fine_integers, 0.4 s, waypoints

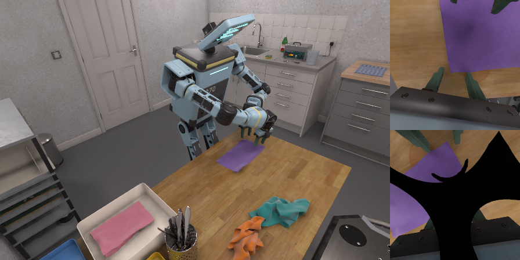R 412 72 807, -16 -3 -99, 28 96 -7, 51. L 286 110 796, 0 -5 -100, -28 -96 5, 51. Base. Camera 921 -1001 1651, -60 59 -54, 72 70 -4
41220,7236,80702,-4244,-29546,718,5144,28615,10964,79607,30632,-4434,38,5125,0,0,0

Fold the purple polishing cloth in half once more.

40907,11067,79392,-223,-29843,541,5544,29084,11029,79317,31088,-297,525,5525,6,-20,0
